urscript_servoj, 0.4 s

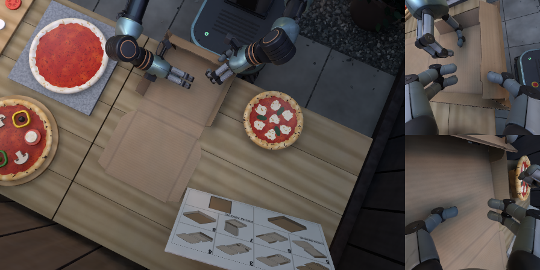R joints 42 -8 41 37 -90 -80, 569 2 35, -17 67 -72, 17 74 65, 48, tips 0 -33 130, 12 33 132, -12 33 131. L joints 7 -4 103 34 -92 -3, 504 75 80, 25 -62 -75, -94 5 -35, 49, tips 0 33 131, 12 -33 132, -12 -33 132. Torso joints 739. Base. Camera 853 206 1086, -14 -7 -99, -44 90 0
servoj([0.7255, -0.1406, 0.7160, 0.6543, -1.5790, -1.4018]) # right
rq_move(157) # right
set_thumb([0.000, -0.033, 0.130]) # right
set_index([0.012, 0.033, 0.132]) # right
set_middle([-0.012, 0.033, 0.131]) # right
servoj([0.1304, -0.0657, 1.7892, 0.6006, -1.6059, -0.0539]) # left
rq_move(156) # left
set_thumb([0.000, 0.033, 0.131]) # left
set_index([0.012, -0.033, 0.132]) # left
set_middle([-0.012, -0.033, 0.132]) # left
set_torso([0.739])
set_base([0.000, 0.000, 0.0000])

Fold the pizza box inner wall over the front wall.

servoj([0.7373, -0.1284, 0.6455, 0.6932, -1.5449, -1.4516]) # right
rq_move(137) # right
set_thumb([0.000, -0.043, 0.132]) # right
set_middle([-0.012, 0.033, 0.132]) # right
servoj([0.1892, -0.0617, 1.7061, 0.6011, -1.6475, -0.0148]) # left
rq_move(162) # left
set_thumb([0.000, 0.031, 0.130]) # left
set_torso([0.738])
set_base([0.000, 0.000, -0.0001])
